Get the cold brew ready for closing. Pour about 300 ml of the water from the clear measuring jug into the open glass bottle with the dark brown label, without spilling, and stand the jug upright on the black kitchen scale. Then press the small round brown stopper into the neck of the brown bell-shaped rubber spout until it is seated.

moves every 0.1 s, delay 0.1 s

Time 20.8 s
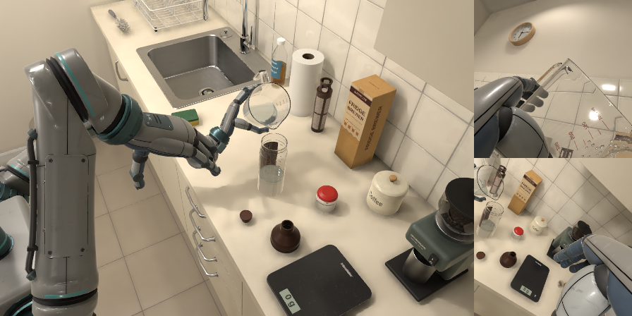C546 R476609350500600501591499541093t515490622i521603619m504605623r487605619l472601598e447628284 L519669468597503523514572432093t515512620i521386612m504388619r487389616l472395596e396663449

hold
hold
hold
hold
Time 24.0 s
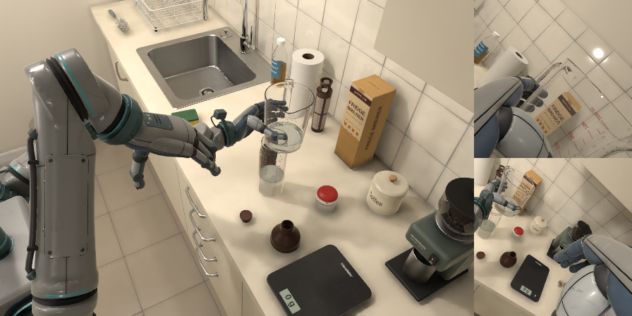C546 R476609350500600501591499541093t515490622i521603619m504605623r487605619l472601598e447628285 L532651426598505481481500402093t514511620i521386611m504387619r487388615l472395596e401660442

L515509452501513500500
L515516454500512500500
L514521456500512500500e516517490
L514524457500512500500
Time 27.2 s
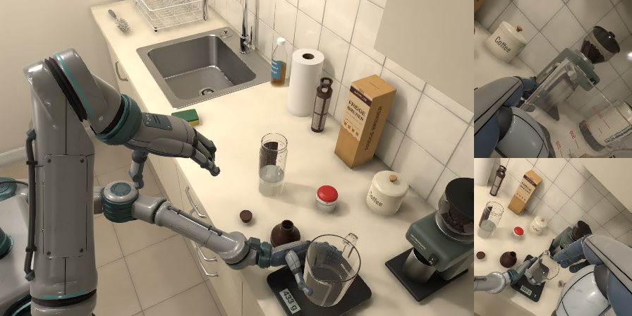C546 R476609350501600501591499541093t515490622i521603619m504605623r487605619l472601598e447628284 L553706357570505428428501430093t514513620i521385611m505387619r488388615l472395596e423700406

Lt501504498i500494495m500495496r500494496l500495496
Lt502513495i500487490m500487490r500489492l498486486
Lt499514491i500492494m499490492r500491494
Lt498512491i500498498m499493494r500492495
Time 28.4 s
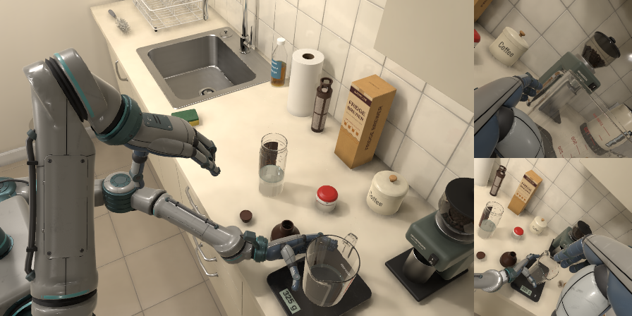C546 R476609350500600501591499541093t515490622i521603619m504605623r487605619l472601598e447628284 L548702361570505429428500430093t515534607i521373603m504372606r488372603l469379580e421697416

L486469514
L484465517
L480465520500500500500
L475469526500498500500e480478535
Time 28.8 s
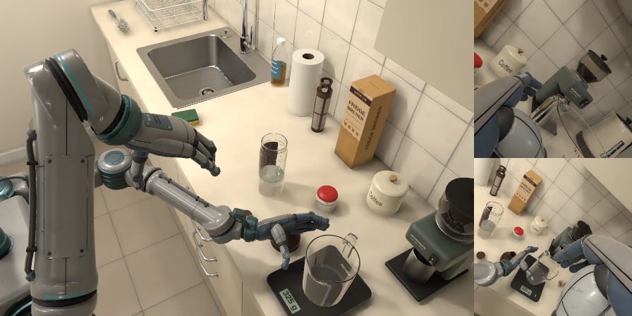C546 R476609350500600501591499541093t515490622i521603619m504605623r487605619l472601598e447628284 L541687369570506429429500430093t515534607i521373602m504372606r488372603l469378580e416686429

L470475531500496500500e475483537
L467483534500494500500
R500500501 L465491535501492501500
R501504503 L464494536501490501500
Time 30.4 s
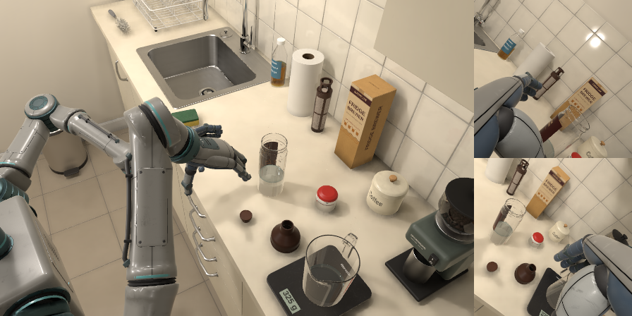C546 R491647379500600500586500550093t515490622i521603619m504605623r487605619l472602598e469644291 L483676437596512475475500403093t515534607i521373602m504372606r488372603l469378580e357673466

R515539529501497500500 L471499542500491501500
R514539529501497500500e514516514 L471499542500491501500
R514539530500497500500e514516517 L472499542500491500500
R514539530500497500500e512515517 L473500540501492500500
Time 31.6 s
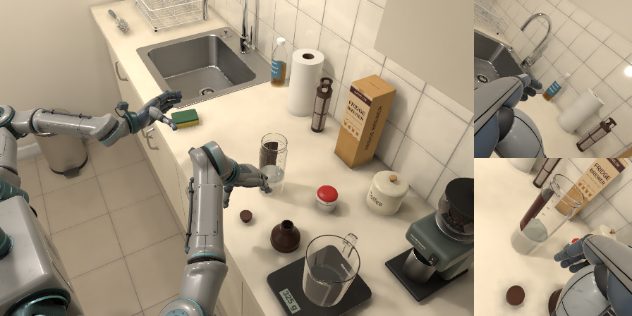C546 R505697409500600500582500558093t515490622i521603619m504605623r487605619l472602598e481663307 L458675473599514501501500400093t515534607i521373602m504372606r488372603l469378580e328680463

R503528507e504512504
R501520505 L500501500
R500513503
R500506501
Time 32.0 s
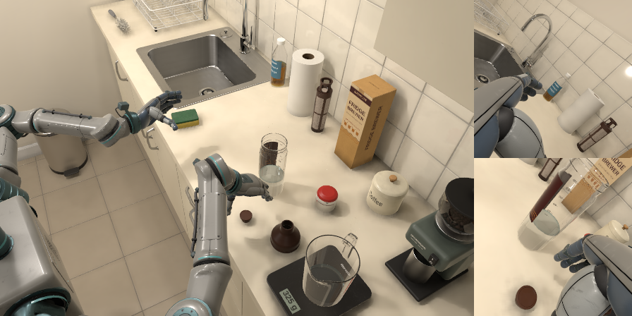C546 R506707412500600500582500558093t515490622i521603619m504605623r487605619l472602598e482666309 L459675473599514501501500400093t515534607i521373602m504372606r488372603l469378580e328680463

hold
hold
hold
hold
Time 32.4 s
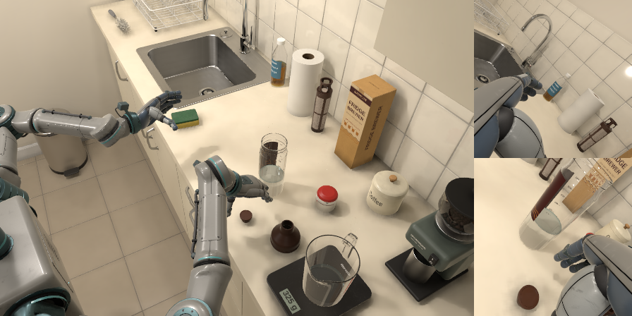C546 R506707411500600500582500558093t515490622i521603619m504605623r487605619l472602598e483667309 L459675473599514501501500400093t515534607i521373602m504372606r488372603l469378580e328680463

hold
L501500501
L501501501
hold
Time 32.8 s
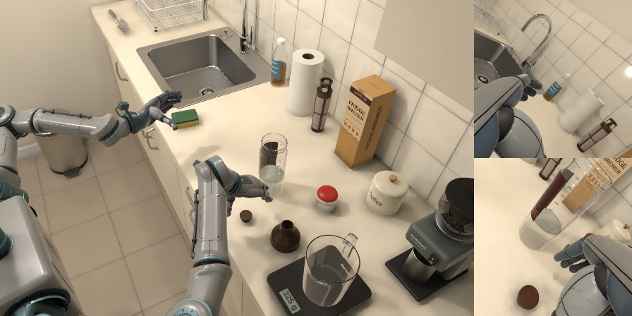C546 R506707411500600500582500558093t515490622i521603619m504605623r487605619l472602598e483667309 L459675474599514501501500400093t515534607i521373602m504372606r488372603l469378580e328680463

hold
hold
hold
Ri501500500r500493502l500499501
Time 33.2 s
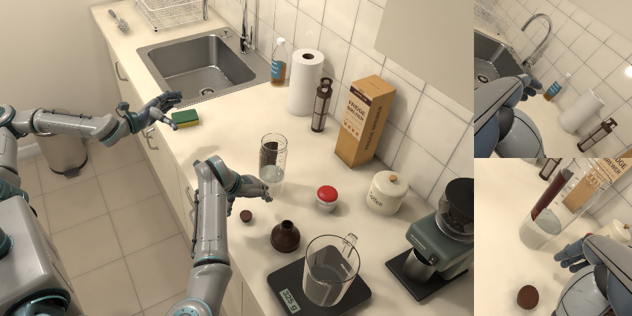C546 R506707411500600500582500558093t515490622i521603619m504605623r487605619l472602598e483667309 L459675473599514501501500400093t515534607i521373602m504372606r488372603l469378580e328680463

Ri502500500m501500500r500469502l501484506
Ri502500500m502500500r502439484l505455503
Rr503437461l508440484
Rr501459458l508452470
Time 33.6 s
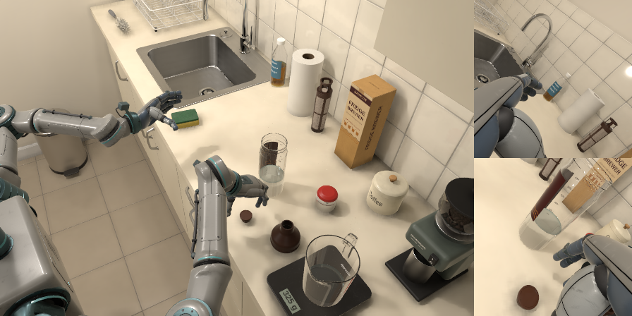C546 R506707411500600500582500558093t515490622i523603619m506605623r490546607l476558602e483667309 L459675474599514501501500400093t515534607i521373602m504372606r488372603l469378580e328680463

Rr501487475l505475473
Rr501498490l503492483
Rr501499496l502497492
R500502501t500502500i500499500m500499500l502499495
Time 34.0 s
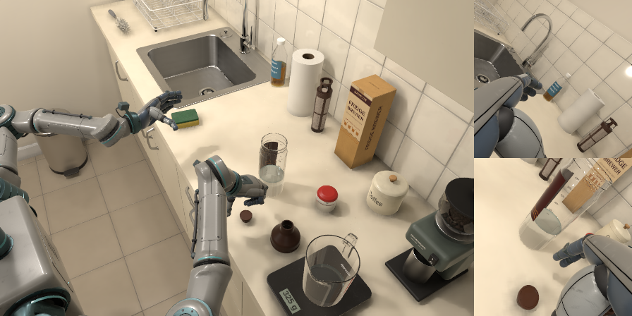C546 R506707411500600500582500558093t515490622i523603619m506605623r491532580l480533573e483667309 L459675474599514501501500400093t515534607i521373602m504372606r488372603l469378580e328680463

R501506501t500509502i500497501m500496501r501499497l502499496
R501512501t500510500i500491503m500490500r500500499l501500499
R501518501t500511500i500491503m500489500l501500500
R500519501t500508499i500493502m500490499r500500501
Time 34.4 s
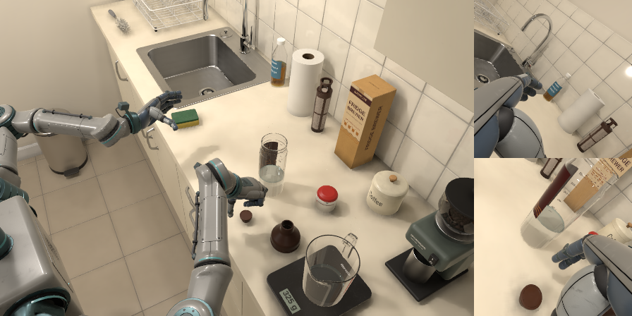C546 R507712412500600500582500558081t515500623i523596621m506596623r491531577l481532570e483668309 L459675474599514501501500400093t515534607i521373602m504372606r488372603l469378580e328680463

R500516501t500509500i500490502m500489500
R500513501t500502500i500498500m500499500r500500499
R500513500t500508500i500496501m500497500r500499497l501500498
R500512500t500500499i500497500m501496500r499500500l501500500e502509500
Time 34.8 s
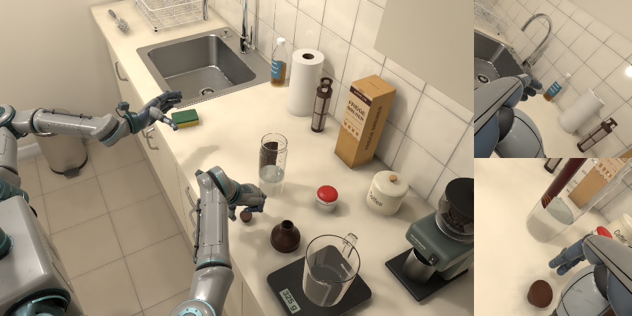C546 R507719412500600500582500558068t515507622i523590623m506590623r492531577l482532570e483670310 L459675474599514501501500400093t515534607i521373602m504372606r488372603l469378580e328680463

R500510500t500501500r500500501e502509500
R500507500t500500499i500496500e501504500
R500503500t500502500l500500501
Rt499500500i501500500
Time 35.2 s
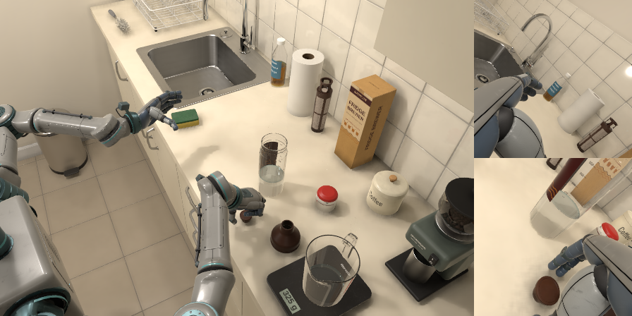C546 R507722412500600500582500558060t515510622i523585623m507585623r492531578l482532570e484672310 L459675474599514501501500400093t515534607i521373602m504372606r488372603l469378580e328680463

Rt500504500i500497500m499496499r500500498l500500499
Rt500503500i500496500m500495500r500500499l501500500
Rt500504500i500495500m500495500
Rt500503500i500495500m500495500
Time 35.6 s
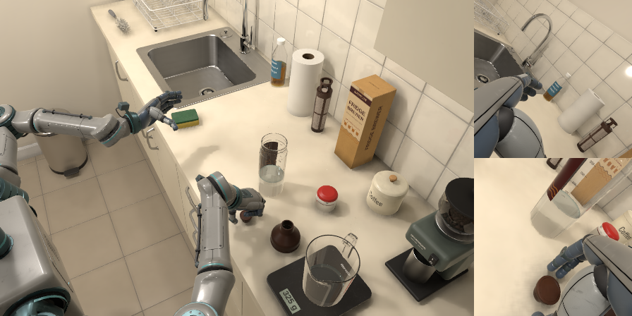C546 R507722412500600500582500558053t515513622i523581623m506580623r492531578l482532570e484672310 L459675474599514501501500400093t515534607i521373602m504372606r488372603l469378580e328680463

Rt500503500i500495500m500495500
Rt500503500i500495500m500495500
Rt500503500i500495500m500495500
Rt500503500i500495500m500495500
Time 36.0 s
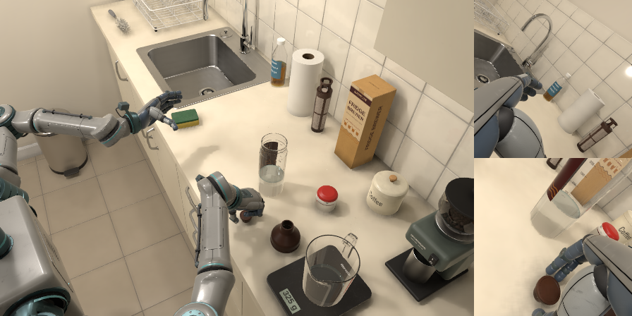C546 R507722412500600500582500558043t515516622i524575623m506574623r492531578l482532570e484672310 L459675474599514501501500400093t515534607i521373602m504372606r488372603l469378580e328680463

Rt500503500i500495500m500495500
Rt500503500i500495500m500495500
Rt500504500i500495500m500495500
Rt500505500i500494500m500495500
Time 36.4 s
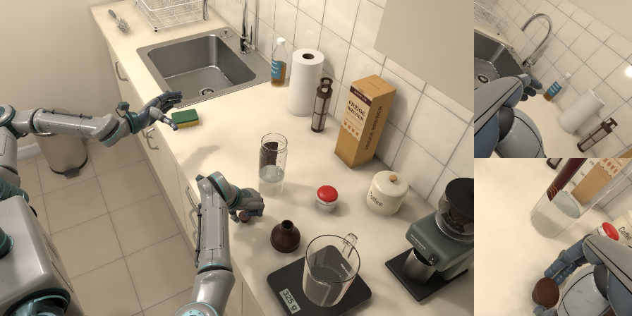C546 R507722412500600500582500558034t515519622i524569623m506568623r492531578l482532570e484672310 L459675474599514501501500400093t515534607i521373602m504372606r488372603l469378580e328680463

Rt500501500i500494500m500499500
Rt500504499i500498499m500498499
Rt501512497i499495499m500495498r500499497l501500498
Rt501519495i499492498m499492497r500499496l501499496
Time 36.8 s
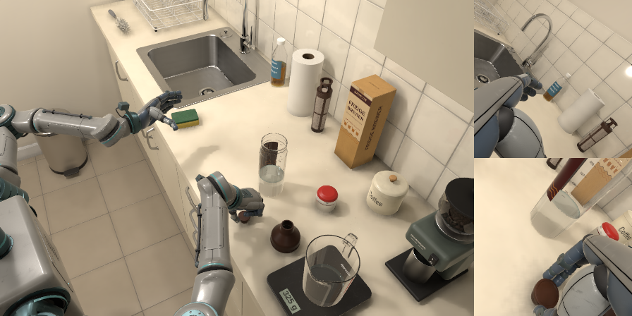C546 R507722412500600500582500558032t515520622i524567623m506567623r492531577l482532570e484672310 L459675474599514501501500400093t515534607i521373602m504372606r488372603l469378580e328680463

Rt501520495i499491498m499491497r500499496l502499496
Rt502520495i499489498m499489497r500499496l502499496
Rr500499496l502500496
Ri498489497m500489496r500499496l501499496
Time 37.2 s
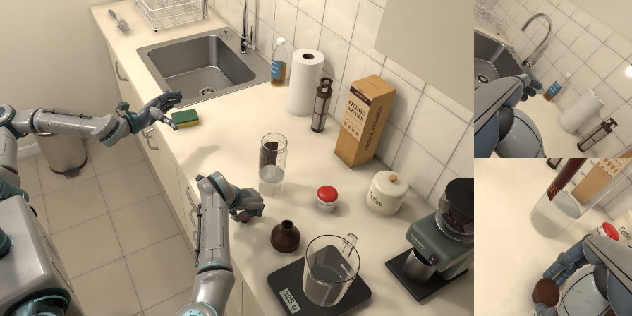C546 R507722412500600500582500558030t515522622i524566623m506566623r492530573l484531564e484672310 L459675474599514501501500400093t515534607i521373602m504372606r488372603l469378580e328680463

Rr500499496l501499496
Rm500490496r500499496l500500497
R500497500r500499496
R500492500r500499496l500501498
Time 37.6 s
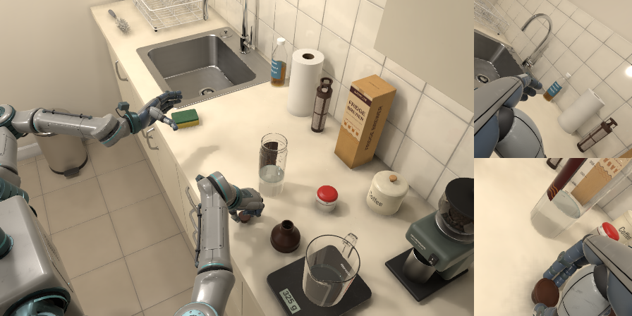C546 R507721412500600500582500558030t516521622i524566623m506566623r492529569l484530560e484672309 L459675474599514501501500400093t515534607i521373602m504372606r488372603l469378580e328680463

R501485499r500500496
R502477499
R504470498t501520495r500500497l500500499
R505466497
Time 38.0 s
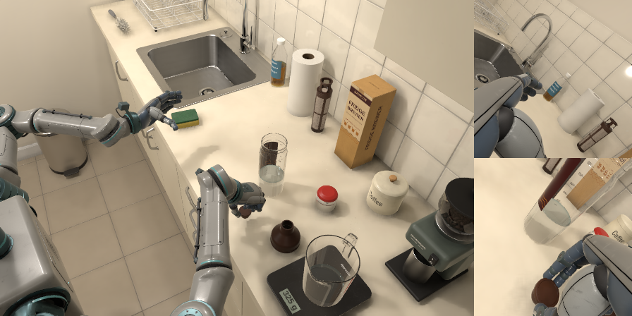C546 R508712412500600500582500558030t516521622i524566623m506566623r492528566l483531558e483668309 L459675474599514501501500400093t515534607i521373602m504372606r488372603l469378580e328680463

R512468493e498493496
R523475486e499499492
R531482481i499490498r499501498e500502489
R533488480
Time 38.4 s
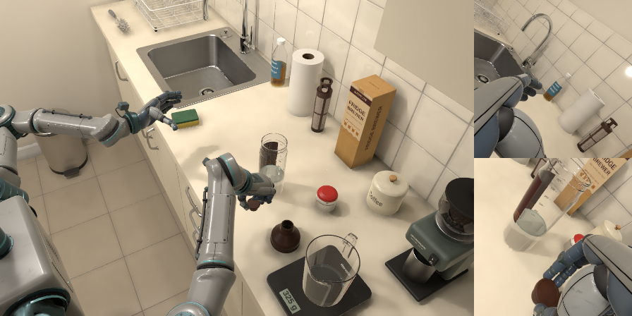C546 R516700406500600500582500558030t515521622i524566623m506566623r492528564l483531557e482666306 L459675474599514501501500400093t515534607i521373602m504372606r488372603l469378580e328680463

R530494481
R526498484
R523501486
R522502486
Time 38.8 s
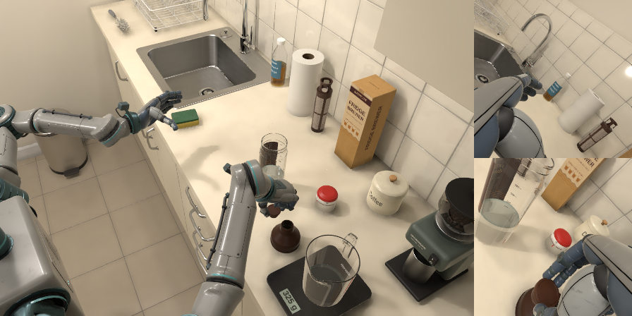C546 R528699399500600500582500558030t515521622i524566623m506566623r492529564l483531557e482668302 L459675474599514501501500400093t515534607i521373602m504372606r488372603l469378580e328680463

R519502488
R513502492e501506497
R508501495
hold
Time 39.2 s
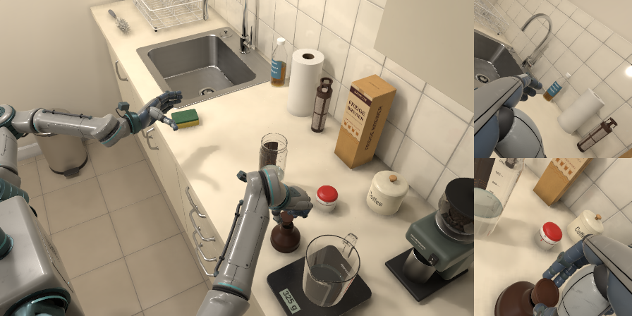C546 R535700395500600500582500558030t515521622i524566623m506566623r492529564l483531557e483670300 L459675473599514501501500400093t515534607i521373602m504372606r488372603l469378580e328680463

hold
hold
hold
R499504500
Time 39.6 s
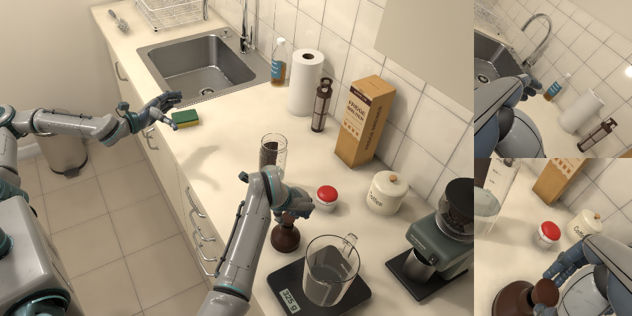C546 R535700395500600500582500558030t515521622i524566623m506566623r492529564l483531557e483670300 L459675473599514501501500400093t515534607i521373602m504372606r488372603l469378580e328680463

R499507500
R500508500
R500507500
R500507500
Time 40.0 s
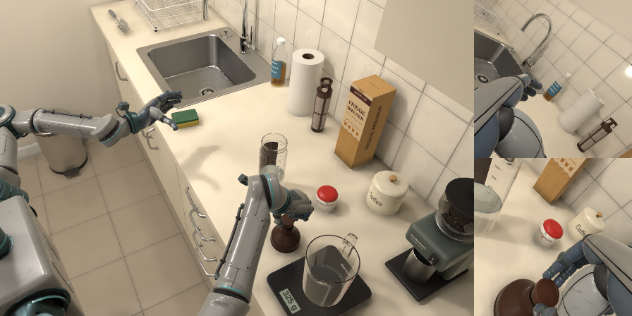C546 R535702395500600500582500558030t515521622i524566623m506566623r492529564l483531557e483670300 L459675473599514501501500400093t515534607i521373602m504372606r488372603l469378580e328680463

R500507500t501515496i498492498m500493497r500500499
R500507500t500505499i499497499m500498499
R500507500t500499500i500501500m500501500r499500500
Rt501496500i501503500m500503500r499500500
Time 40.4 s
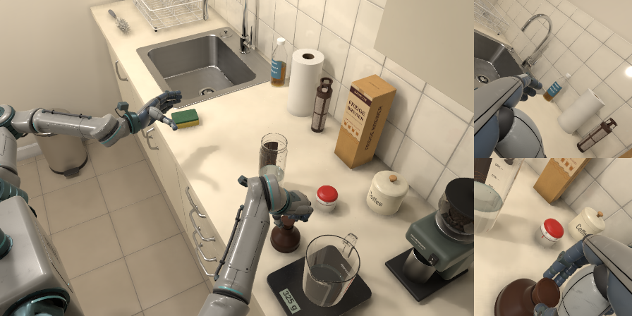C546 R535703395500600500582500558031t515521622i524567623m506567623r492529564l483531557e483671300 L459675473599514501501500400093t515534607i521373602m504372606r488372603l469378580e328680463

Rt501494500i500505500m500504500r500500499
Rt500488500i500516500m500516500r500501506l500500506
Rt500493500m500514500r500501507l500500505
Rr500501505l500501509
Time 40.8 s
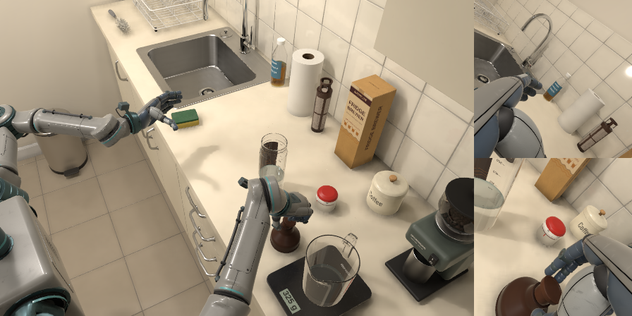C546 R535704395500600500582500558054t515511622i524580623m506580623r492529569l482530561e483671299 L459675473599514501501500400093t515534607i521373602m504372606r488372603l469378580e328680463

Rt500501500i500503500r500501503l500501505
Rr500501503
Rr499501503l500501502
R500497500r499501503l500501502
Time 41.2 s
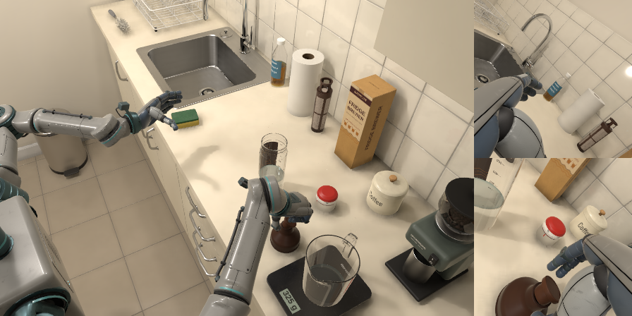C546 R535704395500600500582500558056t515512622i524583623m506583623r492531574l482531566e483671299 L459675474599514501501500400093t515534607i521373602m504372606r488372603l469378580e328680463

R500494500i500501500m500499500r500501504l500501505
R499491500t500505500i499498500m500497500r500500502l501500503
R498490500t500502500m500498500r500500502l500500503
R498491500t500505500i500499500m500498500r500499500
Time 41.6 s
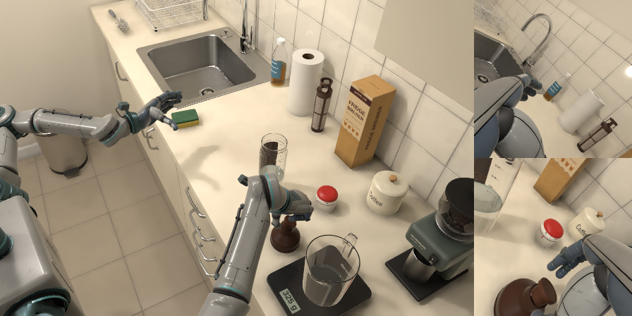C546 R534701394500600500582500558052t515515622i523582623m506581623r491531578l482532569e482669300 L459675474599514501501500400093t515534607i521373602m504372606r488372603l469378580e328680463

R498494499t500499500i500499500m501500500r500500501
R499497499t500504499i500499500m500497499r500500499
Rt499498500i500499500m500501500r500501500
Rm500501500
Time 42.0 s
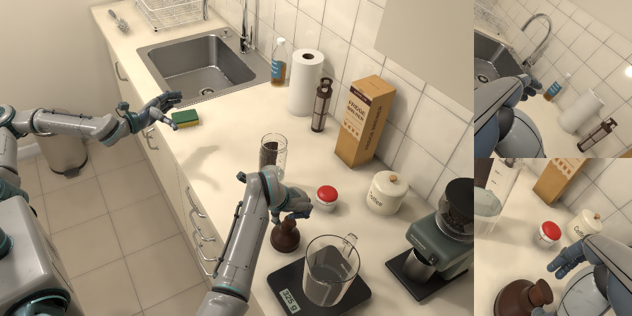C546 R534699394500600500582500558048t515517621i523581623m506580623r491531578l482532570e482669300 L459675473599514501501500400093t515534607i521373602m504372606r488372603l469378580e328680463

Rt500502501i500497500m500496501
Rt500503500m500495500
Rt500504500i500497500m500495500
Ri500496500m500494500
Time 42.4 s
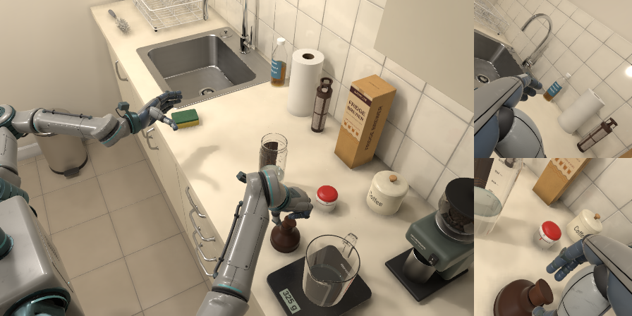C546 R534699394500600500582500558044t515518622i523578623m506576623r491532578l482532570e482669300 L459675474599514501501500400093t515534607i521373602m504372606r488372603l469378580e328680463

Ri500495500
Rt500501500i500494500m500494500
Rt500496500i500493500m500494500
Rt500496500i500493500m500494500
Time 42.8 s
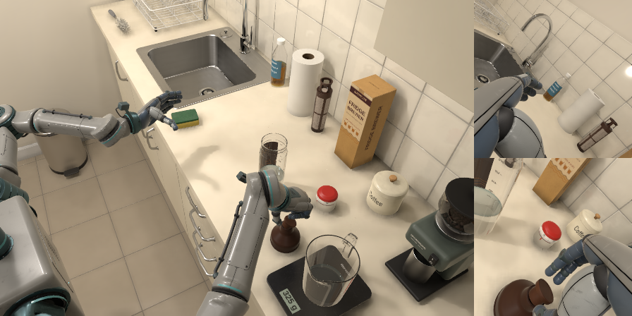C546 R534699394500600500582500558037t515519622i523572623m506569623r491532578l482532570e482669300 L459675474599514501501500400093t515534607i521373602m504372606r488372603l469378580e328680463

Ri500493500m500494500
Ri500493500m500494500
Ri500493499m500494500
Ri500494499m500494500
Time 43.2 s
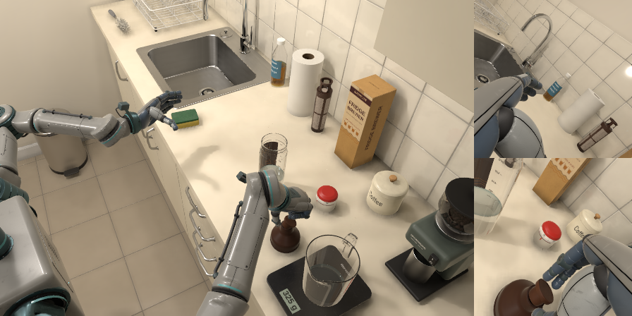C546 R534699394500600500582500558032t515516622i523563623m506561623r491532578l482532570e482669300 L459675474599514501501500400093t515534607i521373602m504372606r488372603l469378580e328680463

Ri500496499m500494500
Rm500494500
Ri500498500m500494500
Ri500501500
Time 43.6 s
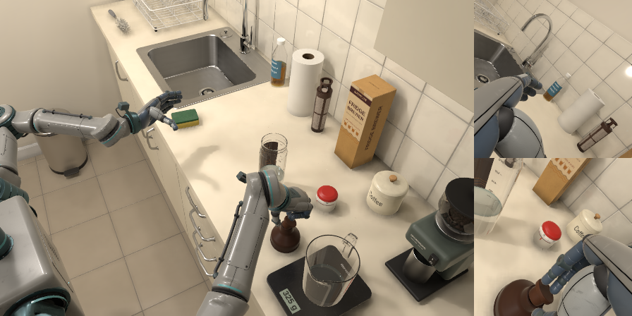C546 R534699394500600500582500558026t515516622i523559622m506554623r491532578l482532570e482669300 L459675474599514501501500400093t515534607i521373602m504372606r488372603l469378580e328680463

Ri500501500
Ri500497499
Ri500498500m500499500
Ri500501501
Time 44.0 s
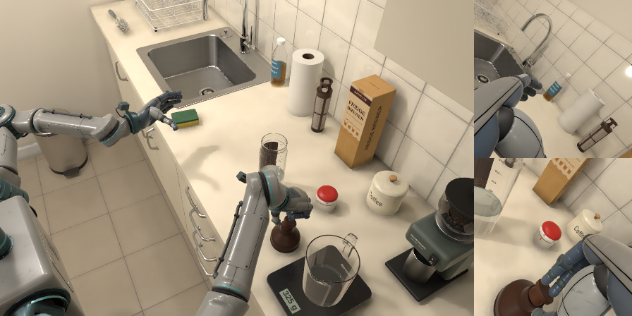C546 R534699394500600500582500558024t515516622i524557622m506552623r491532578l482532570e482669300 L459675474599514501501500400093t515534607i521373602m504372606r488372603l469378580e328680463

Ri500502501
Ri500497499
hold
hold
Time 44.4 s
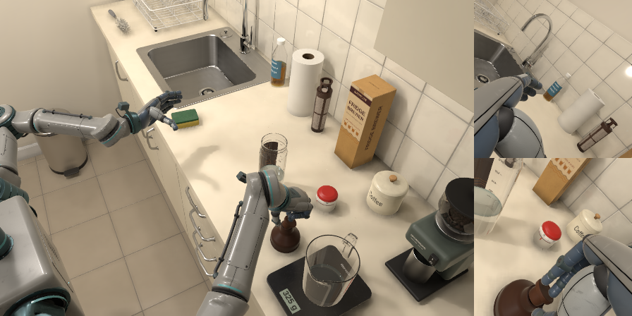C546 R534699394500600500582500558023t515515622i524556621m506551623r491532578l482532570e482669300 L459675474599514501501500400093t515534607i521373602m504372606r488372603l469378580e328680463

Ri500503501
Ri500504501
hold
Ri500497499
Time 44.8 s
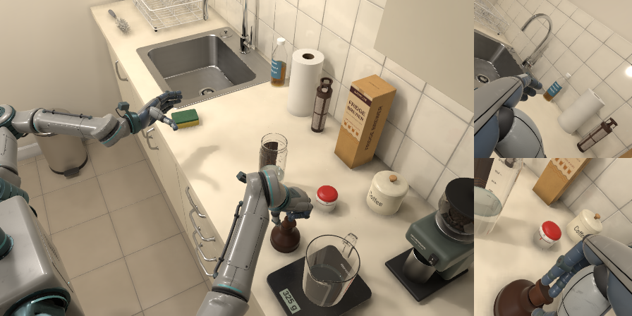C546 R534699394500600500582500558024t515515622i524559622m506551623r491532578l482532570e482669300 L459675474599514501501500400093t515534607i521373602m504372606r488372603l469378580e328680463

Ri500496499
hold
Ri500501500
Ri500497499
Ri500498500
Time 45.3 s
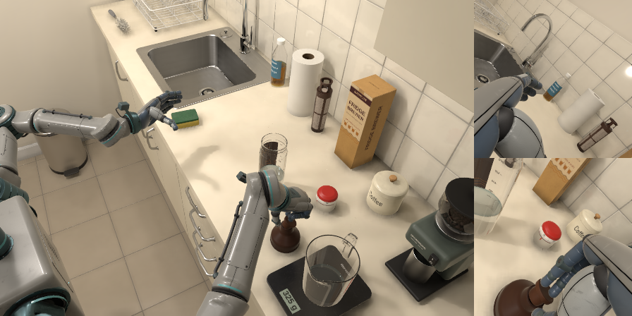C546 R534699394500600500582500558023t515515622i524555621m506551623r491532578l482532570e482669300 L459675474599514501501500400093t515534607i521373602m504372606r488372603l469378580e328680463

Ri500504501
Ri500501501
Rt500505500i500499500m500499499r500499499
Rt500511498i499494498m500496497r500499497l501500499
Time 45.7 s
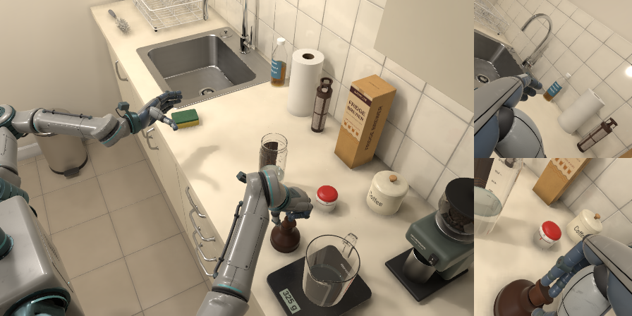C546 R534699394500600500582500558022t515516622i524555621m506551623r491532578l482532570e482669300 L459675474599514501501500400093t515534607i521373602m504372606r488372603l469378580e328680463

Rt500508500i500497499m500501500r500499500l501501501
Rt500508500
Rt500505501m500502501r500500501
Rt500507500
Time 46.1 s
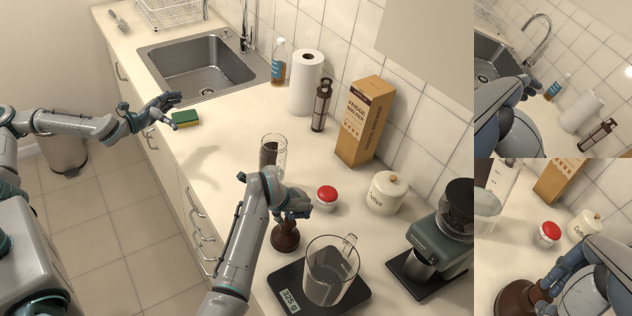C546 R534699394500600500582500558010t515527622i524552620m506551623r491531579l482532570e482669300 L459675474599514501501500400093t515534607i521373602m504372606r488372603l469378580e328680463

Rt500507500
Rt500507500r500500499
Rt500507500i500502501
Rt500506500
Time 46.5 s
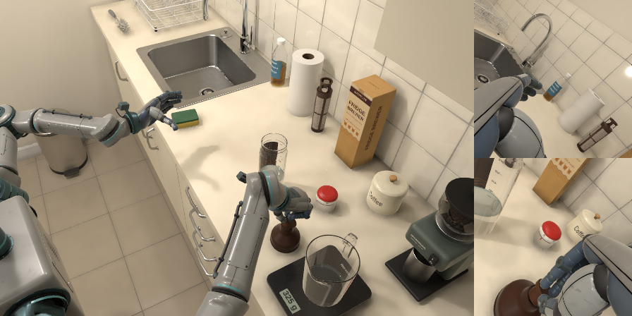C546 R534699394500600500582500558002t515535622i524553620m506551623r491531579l482533571e482669300 L459675474599514501501500400093t515534607i521373602m504372606r488372603l469378580e328680463

Rt500506500
Rt500505500
Rt499505500
R499501500t500504498i500498499m500498499
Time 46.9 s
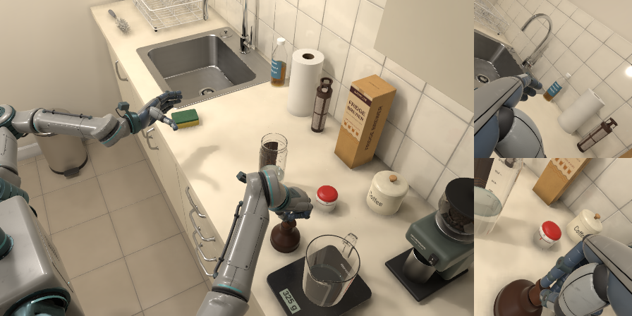C546 R534699394500600500582500558000t515541622i524554621m506551623r491531579l482533571e482669300 L459675474599514501501500400093t515534607i521373602m504372606r488372603l469378580e328680463

R499504500t501510496i499494498m499495498r500499496l501499498
R500508500t502516493i498492497m499491496l501499496
R501510500t502516492i498492497m499491495r500499496
R502512500m500492496r500499496l502499496
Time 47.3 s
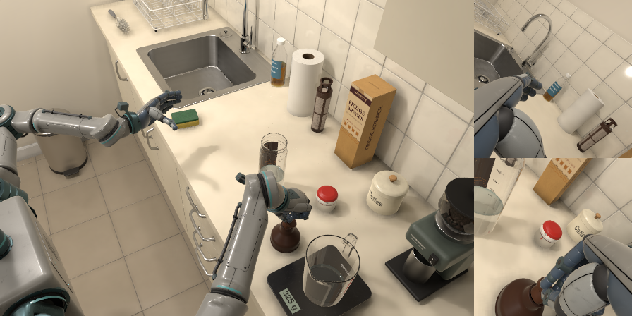C546 R533700394500600501582499558000t515543621i523551620m506549622r492530575l482531567e482669299 L458675473599514501501500400093t515534607i521373602m504372606r488372603l469378580e328680463

R502514501r500499496l502500496e502508500
R502516501t502515493r500499496l501500496
R502518502r500499496l501499496
R502520502r500499496l500499496
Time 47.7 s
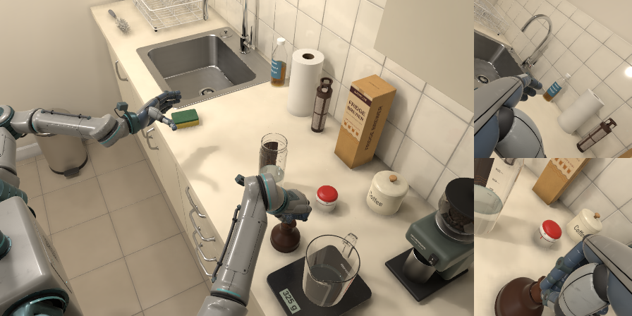C546 R533700394501600501582498557000t515542621i523549619m508548622r492529571l484531562e483670299 L458675473599514501501500400093t515534607i521373602m504372606r488372603l469378580e328680463

Rr500499496l500500496
R502521503r500499496
Rr500499496l500501498
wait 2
R502516503r500501498
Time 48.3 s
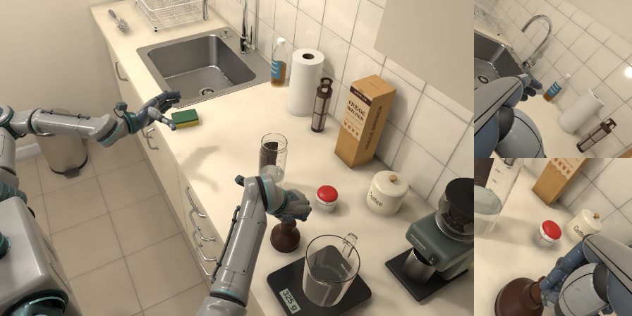C546 R533701394501600502582498557000t515541621i523549619m508548621r492528566l483531557e483670299 L458675473599514501501500400093t515534607i521373602m504372606r488372603l469378580e328680463

R502512503
R501505503
R502499502i499496498m498494497r500500498
R503494502499499502500t501512496i499499500m498497498r500500502l501500503
